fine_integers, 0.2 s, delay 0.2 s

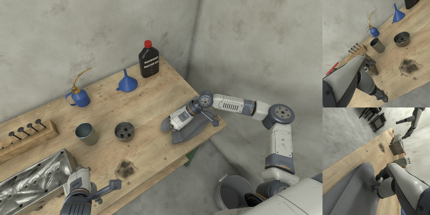R 471 -144 43, 31 5 -95, -10 99 2, 1, tips 16 36 123, 16 60 125, 6 44 65, -10 42 57, -22 41 52. L 409 260 150, 0 0 -100, -100 0 0, 96, tips 15 12 123, 21 -106 124, 4 -106 125, -13 -107 122, -28 -104 102. Camera 202 118 790, 45 -30 -84, -55 -83 0
47120,-14389,4260,-1414,28226,540,88,1558,3612,12321,1612,5992,12483,633,4409,6455,-992,4215,5716,-2167,4097,5207,40914,25985,15048,22211,-22211,0,9600,1503,1198,12309,2111,-10566,12423,402,-10620,12530,-1256,-10690,12154,-2816,-10436,10223

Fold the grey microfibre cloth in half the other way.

47803,-19890,9641,-1093,28276,2508,0,1547,3955,12228,1635,5533,12369,625,4375,6515,-1005,4196,5699,-2132,4099,5207,40913,25974,15051,22219,-22212,-3,9600,1502,1196,12309,2112,-10564,12424,402,-10618,12530,-1257,-10692,12154,-2816,-10435,10223
